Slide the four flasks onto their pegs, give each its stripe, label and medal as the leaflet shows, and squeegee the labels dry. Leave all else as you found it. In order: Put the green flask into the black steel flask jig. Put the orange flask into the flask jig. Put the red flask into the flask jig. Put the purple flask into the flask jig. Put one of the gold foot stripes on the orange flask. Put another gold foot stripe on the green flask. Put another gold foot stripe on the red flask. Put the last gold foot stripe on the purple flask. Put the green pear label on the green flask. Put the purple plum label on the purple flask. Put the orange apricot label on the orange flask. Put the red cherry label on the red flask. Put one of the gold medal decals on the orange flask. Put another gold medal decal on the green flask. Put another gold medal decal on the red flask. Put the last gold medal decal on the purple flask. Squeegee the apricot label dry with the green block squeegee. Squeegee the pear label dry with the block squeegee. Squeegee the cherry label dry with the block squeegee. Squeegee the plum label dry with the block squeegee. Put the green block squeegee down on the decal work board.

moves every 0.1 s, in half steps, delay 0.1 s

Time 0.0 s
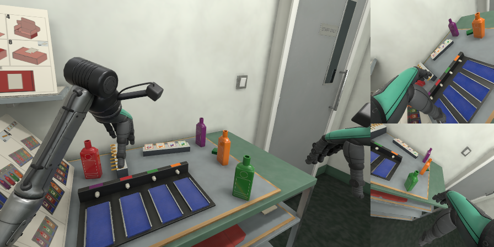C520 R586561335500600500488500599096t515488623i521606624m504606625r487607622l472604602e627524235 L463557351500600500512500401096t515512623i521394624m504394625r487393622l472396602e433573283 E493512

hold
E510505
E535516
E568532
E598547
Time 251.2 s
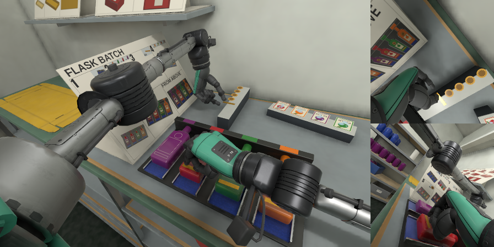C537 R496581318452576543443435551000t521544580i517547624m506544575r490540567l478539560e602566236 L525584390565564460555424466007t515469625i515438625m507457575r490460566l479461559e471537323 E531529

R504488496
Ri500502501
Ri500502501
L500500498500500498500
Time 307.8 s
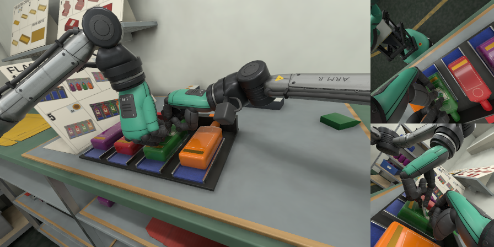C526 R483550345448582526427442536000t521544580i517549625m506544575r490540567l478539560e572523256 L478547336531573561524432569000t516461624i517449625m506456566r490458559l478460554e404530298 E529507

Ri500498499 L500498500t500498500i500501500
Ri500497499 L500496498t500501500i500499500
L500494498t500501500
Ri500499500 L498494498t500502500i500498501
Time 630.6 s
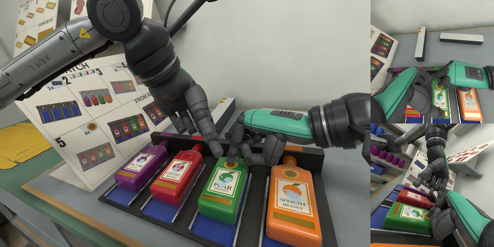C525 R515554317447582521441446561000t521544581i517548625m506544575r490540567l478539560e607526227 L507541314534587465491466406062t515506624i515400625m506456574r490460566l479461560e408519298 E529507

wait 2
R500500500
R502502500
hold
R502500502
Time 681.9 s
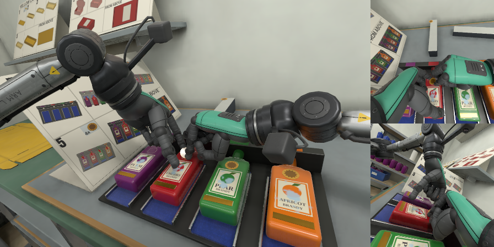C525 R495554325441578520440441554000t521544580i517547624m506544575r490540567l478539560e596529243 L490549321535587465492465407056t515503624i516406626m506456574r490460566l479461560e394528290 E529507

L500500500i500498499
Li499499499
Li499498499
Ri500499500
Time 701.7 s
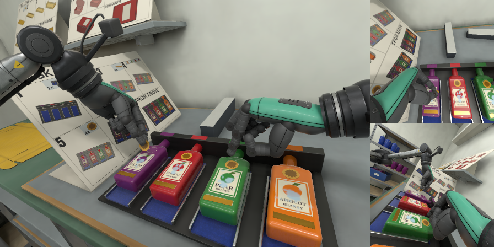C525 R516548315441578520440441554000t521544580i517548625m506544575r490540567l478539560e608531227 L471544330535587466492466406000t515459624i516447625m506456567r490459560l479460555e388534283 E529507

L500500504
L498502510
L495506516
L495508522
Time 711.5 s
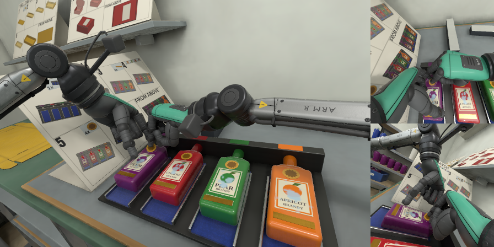C525 R473552339442579519439442554000t521544580i517548625m506544575r490540567l478539560e574528257 L469549332535587466492466406059t515503625i515403625m506456574r490460566l479461559e387536281 E529507

Li500500501
R500502498 L500498502
R500502498
R500502498 L500498502
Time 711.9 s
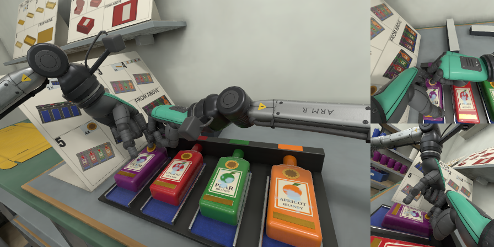C525 R473552339442579519439442554000t521544580i517548625m506544575r490540567l478539560e574528257 L469549332535587466492466406059t515503625i515402625m506456574r490460566l479461559e387536282 E529507

L502498502
Li500501500
L500500502
hold
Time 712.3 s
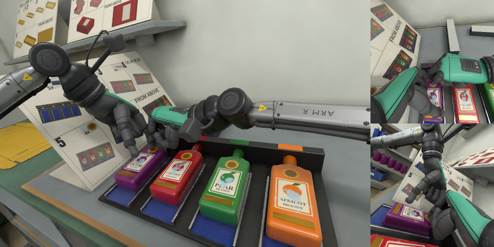C525 R473553339442579519439442554000t521544580i517548625m506544575r490540567l478539560e574528257 L470549333535587466492466406059t515503625i515403626m506456574r490460566l479461559e387535282 E529507

hold
R500500500 L498498498
R502502500 L496496498
R502502500 L494494500
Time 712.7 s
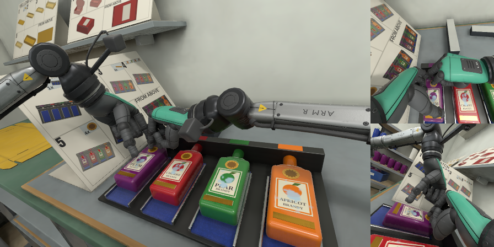C525 R473553339442579519439442554000t521544580i517548625m506544575r490540567l478539560e574528257 L469549333535587466492466406059t515503625i515404626m506456574r490460566l479461559e387535282 E529507

R502502500 L492490502
L488490501
R502500500 L488490499
L490490500
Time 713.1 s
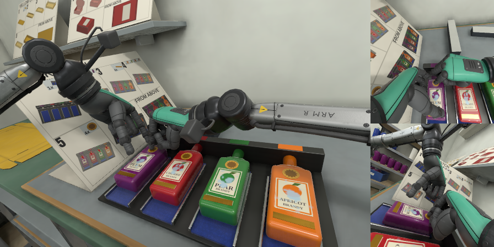C525 R473554339442579519439442554000t521544580i517548625m506544575r490540567l478539560e574529257 L467547333535587466492466406059t515503625i515404626m506456574r490460566l479461559e387536282 E529507

L494490500
L496494498
hold
hold
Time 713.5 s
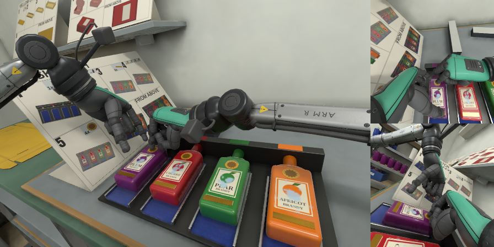C525 R473554339442579519439442554000t521544580i517548625m506544575r490540567l478539560e574529257 L466545333535587466492466406059t515503625i515404626m506456574r490460566l479461559e386536281 E529507

hold
R500500500
R500502500
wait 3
R498500498
hold
R498500496
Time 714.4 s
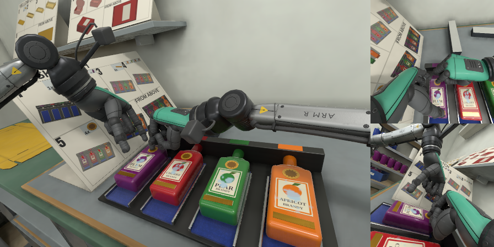C525 R473554339442579519439442554000t521544580i517548625m506544575r490540567l478539560e574529257 L466545333535587466492466406059t515503625i515404626m506456574r490460566l479461559e386536281 E529507

R496500496
hold
hold
hold
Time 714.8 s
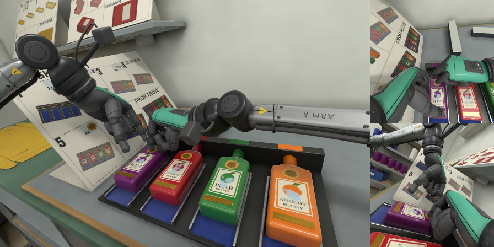C525 R473554338442579519439442554000t521544580i517548625m506544575r490540567l478539560e574529257 L466545333535587466492466406059t515503625i515404626m506456574r490460566l479461559e386536281 E529507

R500500500
R500502500
R502506502
R502508502
R502510502
R500512504 L500500502
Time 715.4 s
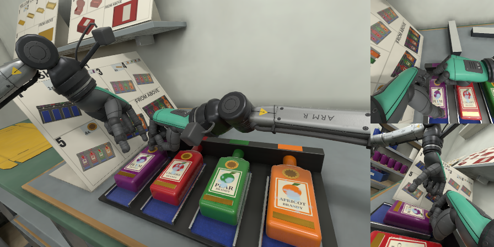C525 R473554339441579519439441553000t521544580i517549625m506544575r490540567l478539560e574529257 L466545333535587466492466406059t515503625i515404626m506456574r490460566l479461559e386536281 E529507

hold
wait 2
Ri500498499
hold
hold
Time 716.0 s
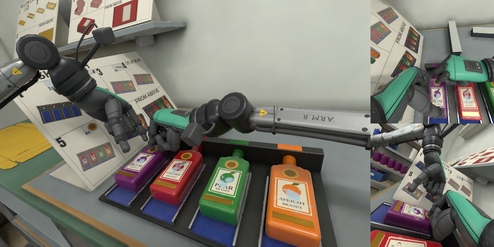C524 R473554339441578519439441553000t521544580i517549625m506544575r490540567l478539560e574530257 L466545333535587466492466406059t515503625i515404626m506456574r490460566l479461559e386536282 E529507

R500506504i501497499 L498496500
R498502504i501496499 L496492498
R498494504i501495499 L492488496
R500488500 L488486491
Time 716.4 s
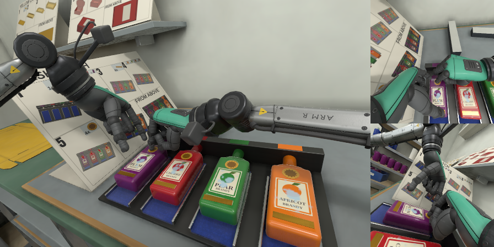C525 R473554339441579519439441553000t521544580i518548624m506544575r490540567l478539560e574529257 L466545333535587466492466406059t515503625i515404626m506456574r490460566l479461559e386536281 E529507

R506480496i499500500 L485482485
R514476491i499503501 L485482481
R523478485 L489486483
R527484485 L491492486
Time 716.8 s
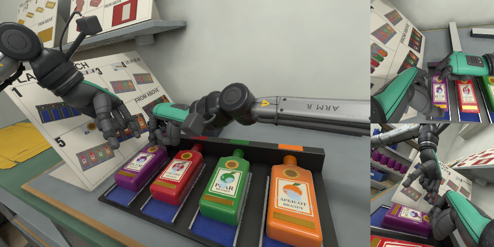C525 R474551338442579519439442553000t521544580i517547624m506544575r490540567l478539560e575527256 L463541330535587466492467406059t515503625i515404626m506456574r490460566l479461559e385536280 E529507

R516490491
hold
hold
hold
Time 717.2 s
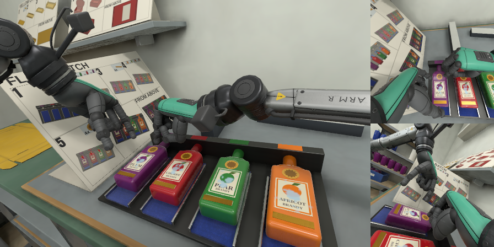C525 R478548336442579519439442554000t521544580i517547624m506544575r490540567l478539560e578525254 L461540328535587466492466406059t515503625i515404626m506456574r490460566l479461559e385537279 E529507

R500498500 L500498498
R500488498e498492498 L500488496e498490498
R498470496502500500500e494470492 L500472496502500500500e498472494
R498454494e489450485 L498458494e496456490
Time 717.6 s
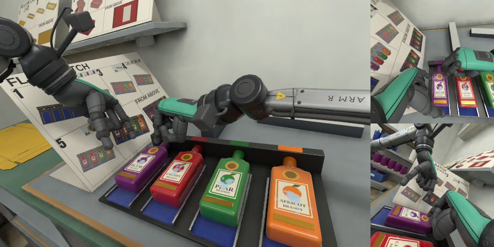C524 R478548337441579519439442554000t521544580i517547624m506544575r490540567l478539560e578526254 L462540329535587466492466406059t515503625i515404626m506456574r490460566l479461559e385537279 E529507

R498446494502500498500e485442483 L498448494e498448492
R498450496e485448485 L498450498e500450496
R500464500e486460489 L500462500500500500500e498458494
R502474502e488468491 L502472502e496464492
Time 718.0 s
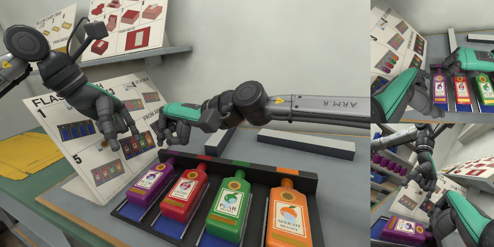C521 R481548341442579521439441553000t521544580i517547624m506544575r490540567l478539560e578525256 L465540334535587466491467406059t515503625i515404626m506456574r490460566l479461559e388538285 E529507

R502472502e488470492 L502472502e498464494
R500470500e488470492 L500472500e498466494
R500470498e488470492 L500470498e498468496
R500472498e488470492 L500470498e500470498
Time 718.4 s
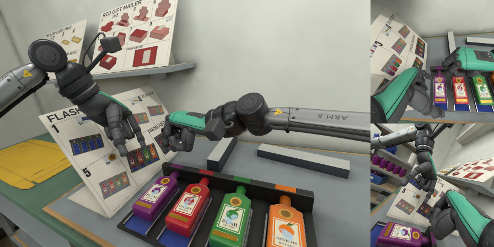C519 R484551346442579521439442554000t521544580i517547624m506544575r490540567l478539560e578527258 L467543338535587466490467406059t515503625i515404626m506456574r490460566l479461559e390539288 E529507

R500474500e488472492 L500474500e500472498
R500474500e486472492 L500472502e500474500
R500466502e486466492 L500468502e504470502
R502468502500500502500e486466492 L500470500e504470500
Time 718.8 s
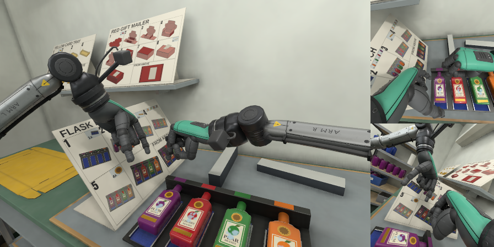C517 R487554350442579521439442554000t521544580i517547624m506544575r490540567l478539560e578530260 L470546343534587466490467406059t515503625i515404626m506456574r490460566l479461559e393542292 E529507

R502476500498500502500e486470494 L502472500e504472500
R502482502e486474494 L504482502498500500500e500470496
R502494502 L502496504e500484498
hold
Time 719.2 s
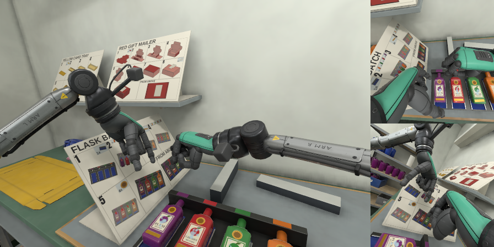C515 R490559355442579521440441554000t521544580i517547624m506544575r490540567l478539560e577533263 L473551348534587465489466406059t515503625i515404626m506456574r490460566l479461559e396546297 E529507

R500504502
R502492504500500500500
hold
E498502
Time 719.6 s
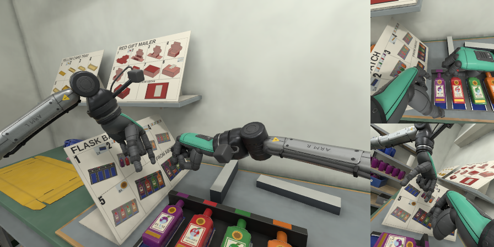C515 R490559355442579520440442555000t521544580i517547624m506544575r490540567l478539560e577533263 L473551348534587465490466406059t515503625i515404626m506456574r490460566l479461559e395545297 E529507

E481518
E453545
E422575
E404592
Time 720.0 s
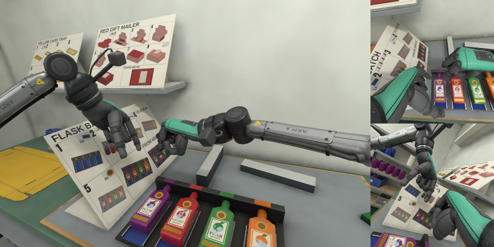C522 R476556353440579514434442548000t521544580i517547624m506544575r490540567l478539560e572530271 L460548344538587469500466406059t515503625i515404626m506456574r490460566l479461559e389542285 E522513

E406591
R500498498 E429568
hold
hold
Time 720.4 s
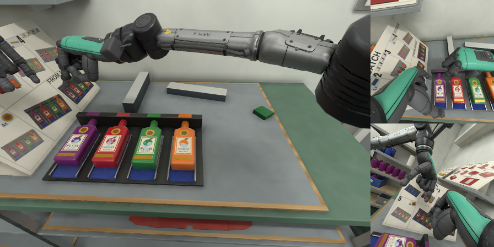C543 R432548337439579491422442521000t521544580i517547624m506544575r490540567l478539560e552522295 L421540323547587484534466412059t515503625i515404626m506456574r490460566l479461559e376534242 E501534

hold
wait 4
R500498500
R502492508502502504500
R506482520502508510500e510502500
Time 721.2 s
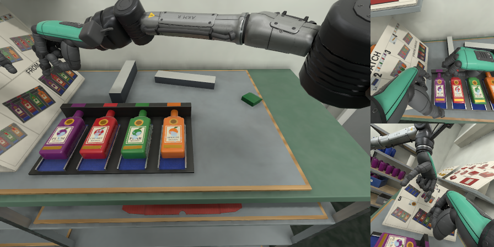C545 R429547335439579489421442518000t521544580i517547624m506544575r490540567l478539560e550521297 L418539321547587486537466413059t515503625i515404626m506456574r490460566l479461559e375533238 E499535

R511472536504514516500e516504502 Le500502502
R519464552506520522500e524510504
R531462573506528526500e532518505
R546456593508536526500e538518503
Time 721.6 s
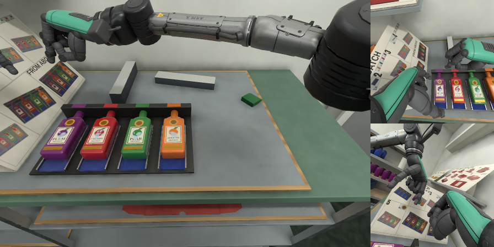C545 R431542343430572498430433524000t521544580i517547624m506544575r490540567l478539560e553523298 L418540321547587486537466413059t515503625i515404626m506456574r490460566l479461559e375534239 E499535

R566462607506544524500e544522503
R588480618502552518500e550528503
R610498624498558508500e554530499
R632518622494560498500e556530495
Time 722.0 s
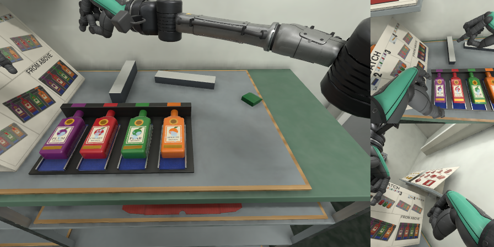C545 R445534366423559524453421540000t521544580i517547624m506544575r490540567l478539560e562527299 L418539321547587486537466413059t515503625i515404626m506456574r490460566l479461559e375534239 E499535

R648546609486558488500e558534493
R658570589478552478500e560536491
R667584567471544467500e562532487
R669586539465534461500e564524481
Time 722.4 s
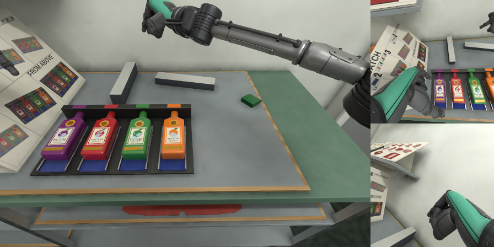C545 R477544391444568547469430564000t521544580i517547624m506544575r490540567l478539560e575534297 L418540321547587486537466413059t515503625i515404626m506456574r490460566l479461559e375534239 E499535

R668584509463522459500e564520477
R660572485463508461500e562514473
R653554467465498463500e561508471
R643536457467490465500e559504469
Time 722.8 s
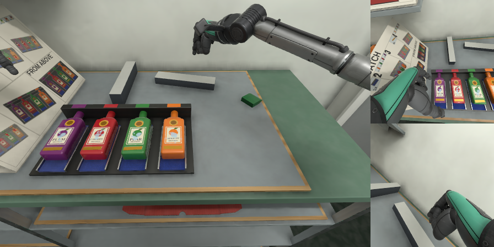C545 R514563394473591533466459585000t521544580i517547624m506544575r490540567l478539560e589539292 L418540321547587486537466413059t515503625i515404626m506456574r490460566l479461559e375534238 E499535

R633522452471484469500e553502469
R615510448476480476500e547500471
R595500448480480482500e538498473
R577496453482482486500
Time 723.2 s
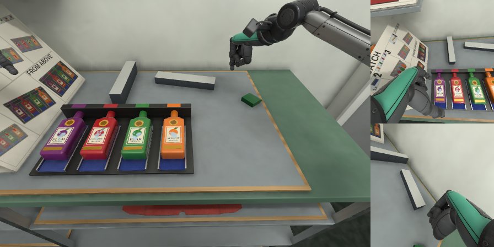C545 R544569382492599511451487586000t521544580i517546624m506544575r490540567l478539560e601540284 L418540321547587486537466413059t515503625i515404626m506456574r490460566l479461559e375534238 E499535

R557494461486484490500
R538496473492486494500
R520498486496492496500
R508498496
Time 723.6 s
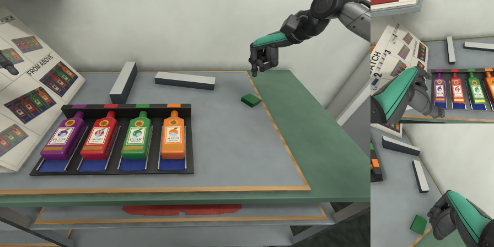C545 R557568373499600501440499580000t521544580i517546624m506544575r490540567l478539560e607539280 L418540321547587486537466413059t515503625i515404626m506456574r490460566l479461559e375534238 E499535

hold
hold
hold
Rt500500502i499504501
Rt499499516i498518504m499501511r500499504l500500501
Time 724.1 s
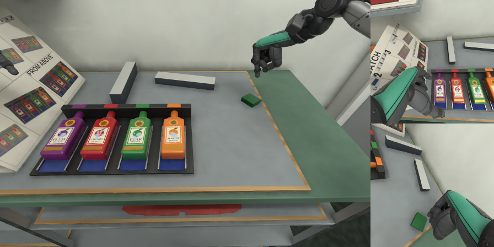C545 R558568372500600500440500580000t521544580i517547624m506544575r490540567l478539560e607539280 L418540321547587486537466413059t515503625i515404626m506456574r490460566l479461559e375534238 E499535

Rt497482537i499538504m498511532r499501524l501497514
Rt495454541i502546502m498541547r497527550l499510539
Rt496449526i504543497m499554538r496554550l495543547
Rt498462507i504524497m500545518r498564529l493565528
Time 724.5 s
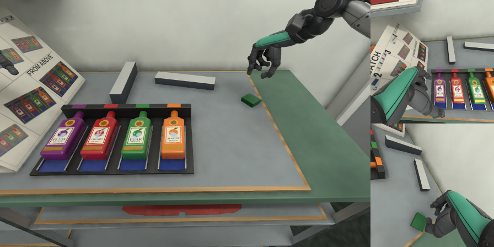C545 R558568372500600500440500580044t517517623i517585629m504566617r488550606l477539588e607539280 L418540321547587486537466413059t515503625i515404626m506456574r490460566l479461559e375534238 E499535

Rt499482498i503514496m500523502r500543506l496554504
Rt499492498m500513499
Rr500506498l500509495
Rm500505500l500504498
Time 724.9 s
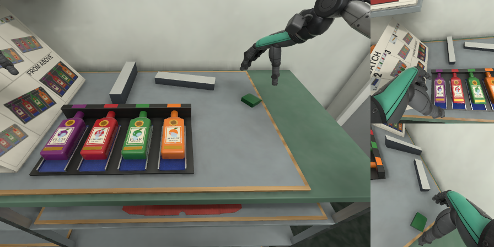C545 R558568372500600500440500580096t515488623i521605624m504603625r487605622l472601604e607539280 L418540321547587486537466413059t515503625i515404626m506456574r490460566l479461559e375534238 E499535

hold
hold
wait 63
R500508498t500510501i500491501m500495500r500495500l500497502 L498500490
R500516498t500515501i500486501m500490500r500490500l500493504 L494502480
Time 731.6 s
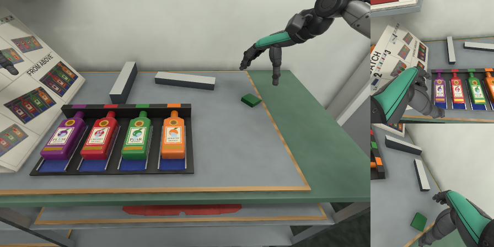C545 R558568372500600500440500580096t515487623i521605624m504606625r487607621l472604602e607539280 L418540321547587486537466413059t515503625i515404626m506456574r490460566l479461559e375534238 E499535

R500522498t500516501i500485501m500487500r500487500l500491504 L490504474
R500524498t500507500i500493500m500487500r500487500l500491504 L489504470
R500528498t500505501i500497501m500499501r500494500l500493503 L485504466
R500532498t501513500i500493500m500499500r500496500 L485504460
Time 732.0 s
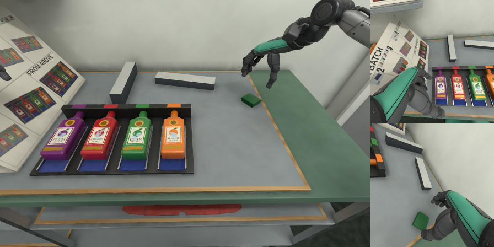C545 R558573372500600500440500580073t515503624i521590625m504593625r487593621l472595607e608541279 L416541316547587486537466413059t515503625i515404626m506456574r490460566l479461559e374532231 E499535

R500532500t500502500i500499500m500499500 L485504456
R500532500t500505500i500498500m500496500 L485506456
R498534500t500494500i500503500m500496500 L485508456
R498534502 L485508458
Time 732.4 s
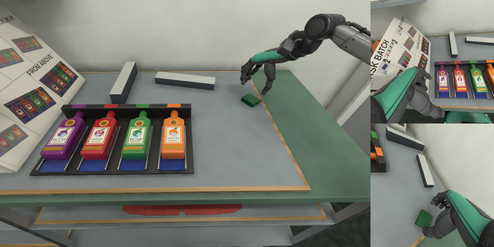C545 R558580372500600500440500580065t515509624i521587625m504591625r487589621l472591609e608544278 L412542307547587486537467413059t515503625i515404626m506456574r490460566l479461559e374529219 E499535

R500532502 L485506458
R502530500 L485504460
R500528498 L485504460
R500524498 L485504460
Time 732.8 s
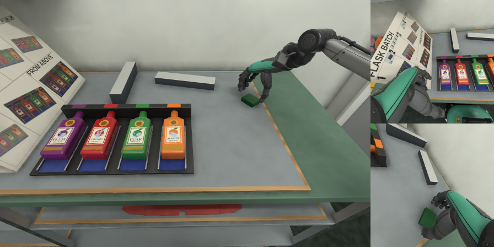C545 R558587372500600500440500580068t515506624i521588625m504588625r487589621l472591609e608547278 L409544298547587486537467413059t515503625i515404626m506456574r490460566l479461559e376526206 E499535

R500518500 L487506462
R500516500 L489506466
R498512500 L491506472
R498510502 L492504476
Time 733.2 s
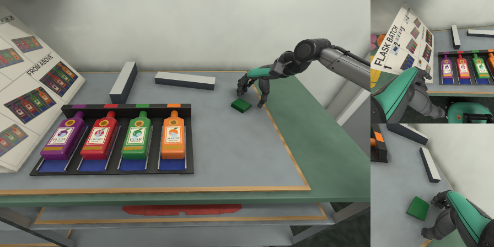C545 R558592372500600500440500580068t515505624i521588625m504588625r487589621l472591609e608548278 L406545290547587486537467413059t515503625i515404626m506456574r490460566l479461559e380525195 E499535

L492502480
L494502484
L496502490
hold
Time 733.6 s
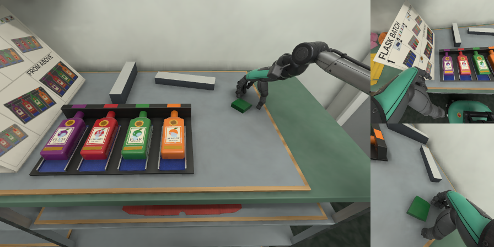C545 R558593372500600500440500580068t515505624i521588625m504588625r487589621l472591609e608549278 L404546285547587486537466413059t515503625i515404626m506456574r490460566l479461559e382525190 E499535

hold
hold
R496498498500496500500
R490496496500492500500
R486496494500490500500
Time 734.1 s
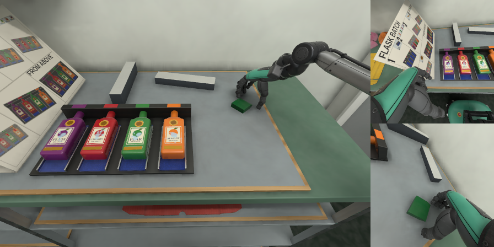C545 R557593372500600500439500579068t515505624i521588625m504588625r487589621l472591609e607549278 L404546285547587486537466413059t515503625i515404626m506456574r490460566l479461559e382525190 E499535

R484496492500490500500
R482498488500492500500
R482498484
R484500484500498502500
